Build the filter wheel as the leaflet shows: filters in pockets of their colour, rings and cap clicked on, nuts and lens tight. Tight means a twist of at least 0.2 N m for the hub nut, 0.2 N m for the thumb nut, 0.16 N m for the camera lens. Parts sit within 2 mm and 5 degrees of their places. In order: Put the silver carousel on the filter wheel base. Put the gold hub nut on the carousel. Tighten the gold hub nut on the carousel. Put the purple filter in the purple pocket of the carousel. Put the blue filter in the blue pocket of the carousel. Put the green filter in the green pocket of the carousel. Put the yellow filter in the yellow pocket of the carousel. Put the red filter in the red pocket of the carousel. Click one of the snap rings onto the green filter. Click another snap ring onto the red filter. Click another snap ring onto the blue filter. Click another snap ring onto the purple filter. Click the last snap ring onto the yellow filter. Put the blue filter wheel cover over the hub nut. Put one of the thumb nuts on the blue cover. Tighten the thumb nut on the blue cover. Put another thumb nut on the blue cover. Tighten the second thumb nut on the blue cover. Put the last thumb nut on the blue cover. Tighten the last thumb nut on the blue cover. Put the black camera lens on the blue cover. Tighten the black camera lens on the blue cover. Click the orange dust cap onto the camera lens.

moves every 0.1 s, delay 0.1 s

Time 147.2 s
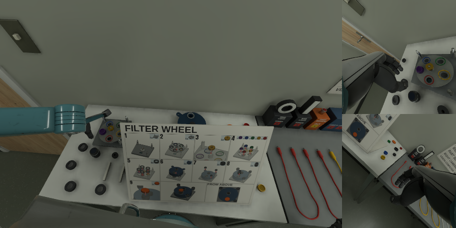C552 R610635244500600500498500600035t515523624i524572625m506573625e573585161 L421627326499600500572500431033t515477624i524429625m507429625e377554280 E510552

R470504548500478500500t500496501i500503501e534518534
R469503549500478500500e533519540
R469503549500478501500e532518546
R470503548500478501500
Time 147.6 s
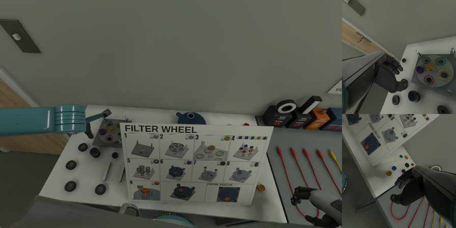C552 R597636265501600500466501594031t515525624i523571625m506571625e588592175 L421627326499600500572500431033t515477624i524429625m507429625e377554280 E510552

R470503548500478501500
R471504547501479501500
R474504541501482501500
R480505532501486500500
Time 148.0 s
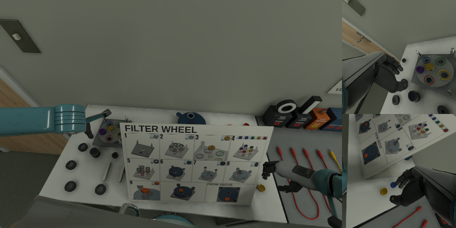C552 R584638285500600499438501578034t515523624i523571626m506571625e600598198 L421627326499600500572500431033t515477624i524429625m507429625e377554280 E510552

R488508518501492500500
R495510506
R499508500
hold
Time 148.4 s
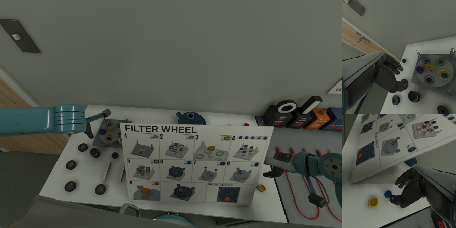C552 R579641294501600500427501569034t515523624i523571626m506571625e600600209 L421627326499600500572500431033t515477624i524429625m507429625e377554280 E510552

hold
hold
R500504500
R500509500
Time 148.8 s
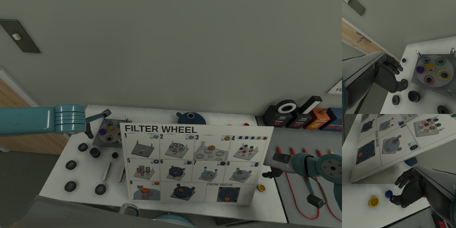C552 R579642294500600500428500569034t515523624i523571626m506571625e600600209 L421627326499600500572500431033t515477624i524429625m507429625e377554280 E510552

R500513500e494504500
R500515500e493504500
R500514500e495503500
R500512499e497502500
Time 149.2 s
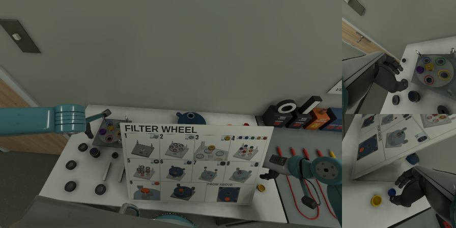C552 R579648294500600500428500569034t515523624i523571626m506571625e598602209 L421627326499600500572500431033t515477624i524429625m507429625e377554280 E510552

R500509500e497502500
R500506500
hold
hold
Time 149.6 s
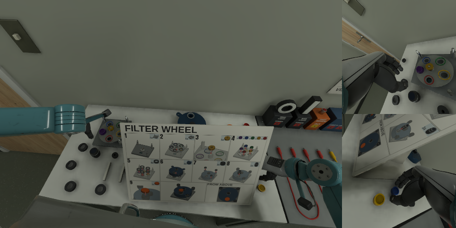C552 R579651294500600500428500569034t515523624i523571626m506571625e597602209 L421627326499600500572500431033t515477624i524429625m507429625e377554280 E510552

hold
Rt500505500i500495500m500496500
hold
Rt500505500i500494500m500496500
Rt500505500i500494500m500496500
Ri500494500m500496500
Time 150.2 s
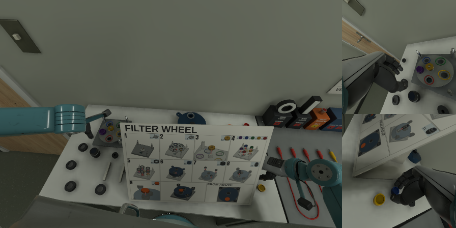C552 R579651294500600500428500569025t515527624i524567626m506567625e597602209 L421627326499600500572500431033t515477624i524429625m507429625e377554280 E510552

Rt500504500i500494499m500496500
Rt500499500i500495499m500496500
Rt500501499i500497499m500501500
Rt500506498i499496499m500498499
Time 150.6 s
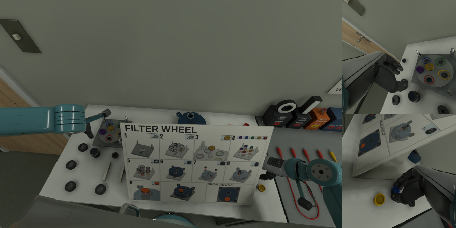C552 R579651294500600500428500569020t515528625i524563626m506564625e597602209 L421627326499600500572500431033t515477624i524429625m507429625e377554280 E510552

Rt501513496i499494498m500497498
Rt501516496i499492498m500494498
hold
R500497500
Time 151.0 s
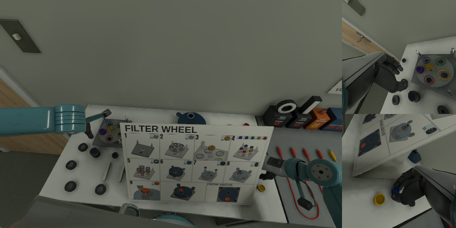C552 R579651294500600500428500569018t515531624i524563626m507564625e597602209 L421627326499600500572500431033t515477624i524429625m507429625e377554280 E510552

R500490500
R502481502500502500500t502513496i498491497
R505472506500505500500
R510467511500512500500
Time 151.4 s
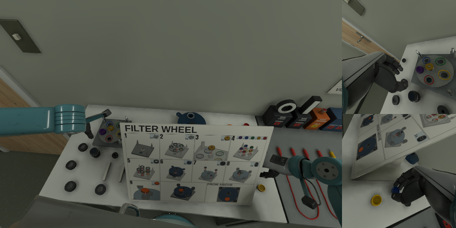C552 R579646294500600500429500571017t515531624i524563626m507564625e598602209 L421627326499600500572500431033t515477624i524429625m507429625e377554280 E510552

R517465518500520500500
R522465522500524501500
R523466523500526501500e499502518
R523466523500526500500e498503522
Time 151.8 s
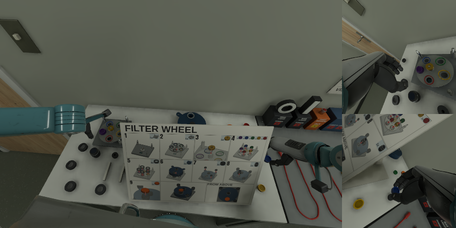C552 R587631302500600500453500588017t515531624i524563626m507563625e600601212 L421627326499600500572500431033t515477624i524429625m507429625e377554280 E510552

R523466523500526500500e499501526
R523466523500526500500
R523466523500526499500
R521468522500524499500
